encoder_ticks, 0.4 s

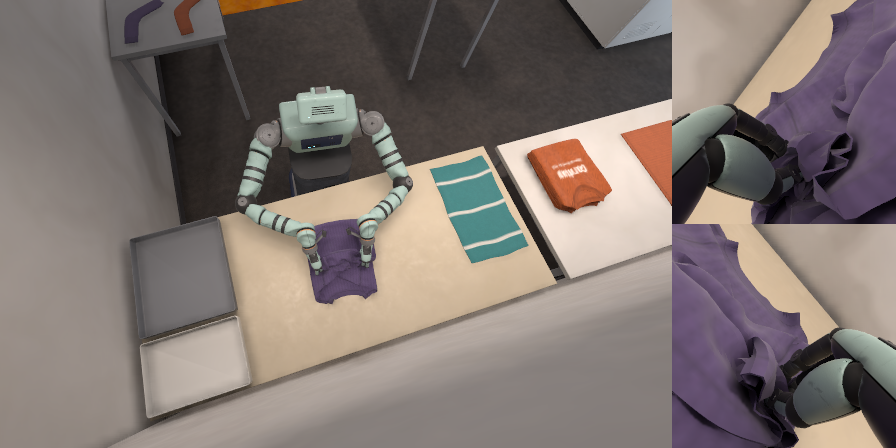R joints 81 46 -60 90 63 -78 80, 673 -106 25, 13 2 -99, 98 12 13, 0, tips 15 37 103, 18 50 106, 2 48 106. L joints 72 37 -43 88 57 -89 76, 678 101 25, 13 -1 -99, -99 8 -13, 0, tips 15 -37 102, 19 -51 106, 4 -48 105. Torso joints 136. Base. Camera 978 -116 1430, -33 8 -94, 17 98 3
2969,2572,1370,3073,2759,1156,2964,0,15,37,103,18,50,106,2,48,106,2873,2467,1554,3046,2698,1031,2912,0,15,-37,102,19,-51,106,4,-48,105,136,0,0,2048

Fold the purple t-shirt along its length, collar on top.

2958,2587,1371,3120,2761,1130,2997,0,18,65,86,16,24,93,4,35,99,2852,2480,1556,3096,2704,1000,2943,0,17,-65,85,16,-27,94,4,-38,99,136,17,0,2048
